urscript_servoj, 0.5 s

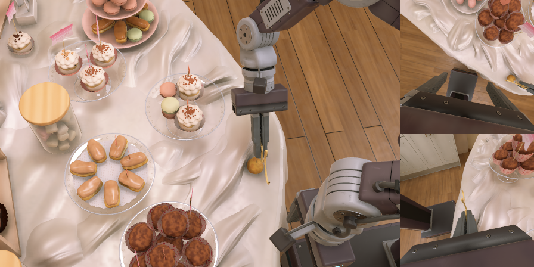R joints 35 59 94 39 57 -154, 400 -252 93, 2 64 -77, 100 -3 0, 3. L joints -27 30 99 0 51 27, 407 8 221, 0 0 -100, 0 -100 0, 110. Torso joints 680. Camera 637 171 974, -11 -48 -87, -98 18 3
servoj([0.6027, 1.0295, 1.6489, 0.6882, 1.0024, -2.6859]) # right
rq_move(248) # right
servoj([-0.4763, 0.5313, 1.7277, 0.0010, 0.8835, 0.4752]) # left
rq_move(0) # left
set_torso([0.680])

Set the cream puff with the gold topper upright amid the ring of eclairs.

servoj([0.6046, 0.8461, 1.7032, 0.6412, 1.1095, -2.5962]) # right
rq_move(255) # right
